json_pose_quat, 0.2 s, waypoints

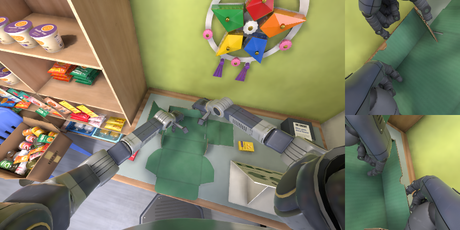R 554 -209 919, 10 -15 -98, 83 56 0, 53, tips 16 0 124, 15 93 125, 6 44 74, -10 40 66, -22 39 60. L 523 -81 866, 0 0 -100, -79 61 0, 49, tips 15 -3 124, 15 -90 125, 6 -44 74, -10 -40 66, -21 -39 59. Base. Head -6 57. Camera 101 -8 1638, 54 -5 -84, -10 -99 0
{"right": {"position": [0.554, -0.209, 0.919], "rotation": [0.081, 0.467, 0.879, -0.042], "gripper": 0.053, "thumb": [0.016, 0.000, 0.124], "index": [0.015, 0.093, 0.125], "middle": [0.006, 0.044, 0.074], "ring": [-0.010, 0.040, 0.066], "little": [-0.022, 0.039, 0.060]}, "left": {"position": [0.523, -0.081, 0.866], "rotation": [0.000, 0.443, -0.896, 0.002], "gripper": 0.049, "thumb": [0.015, -0.003, 0.124], "index": [0.015, -0.090, 0.125], "middle": [0.006, -0.044, 0.074], "ring": [-0.010, -0.040, 0.066], "little": [-0.021, -0.039, 0.059]}, "base": [0.000, 0.000, 0.000], "head": [-0.100, 0.999]}

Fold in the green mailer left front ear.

{"right": {"position": [0.551, -0.230, 0.926], "rotation": [0.092, 0.489, 0.866, -0.053], "gripper": 0.055, "thumb": [0.015, -0.001, 0.124], "index": [0.015, 0.094, 0.125], "middle": [0.006, 0.044, 0.075], "little": [-0.021, 0.039, 0.060]}, "left": {"position": [0.517, -0.076, 0.850], "rotation": [0.000, 0.444, -0.896, -0.001], "gripper": 0.053, "thumb": [0.015, 0.001, 0.124], "index": [0.015, -0.091, 0.125], "middle": [0.006, -0.044, 0.075]}}
